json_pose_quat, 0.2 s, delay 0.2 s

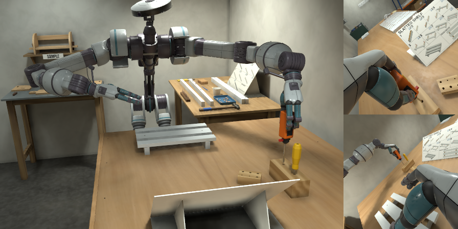R 561 -157 1077, -43 80 -42, 88 47 0, 119, tips 21 -14 152, 30 129 154, 6 130 155. L 1024 442 1044, 0 -1 -100, -97 24 -1, 31, tips 39 -33 152, 28 -88 155, 5 -79 152. Base. Camera 2153 -199 1496, -94 15 -31, 16 99 -3
{"right": {"position": [0.561, -0.157, 1.077], "rotation": [0.461, -0.436, -0.723, -0.275], "gripper": 0.119, "thumb": [0.021, -0.014, 0.152], "index": [0.030, 0.129, 0.154], "middle": [0.006, 0.130, 0.155]}, "left": {"position": [1.024, 0.442, 1.044], "rotation": [0.002, 0.617, -0.787, 0.005], "gripper": 0.031, "thumb": [0.039, -0.033, 0.152], "index": [0.028, -0.088, 0.155], "middle": [0.005, -0.079, 0.152]}, "base": [0.000, 0.000, 0.000]}

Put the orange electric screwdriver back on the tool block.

{"right": {"position": [0.560, -0.158, 1.078], "rotation": [0.460, -0.435, -0.723, -0.276], "middle": [0.006, 0.130, 0.154]}, "left": {"position": [1.025, 0.440, 1.036], "rotation": [0.002, 0.617, -0.787, 0.006], "gripper": 0.016, "thumb": [0.037, -0.069, 0.138], "index": [0.029, -0.058, 0.145], "middle": [0.006, -0.071, 0.149]}}
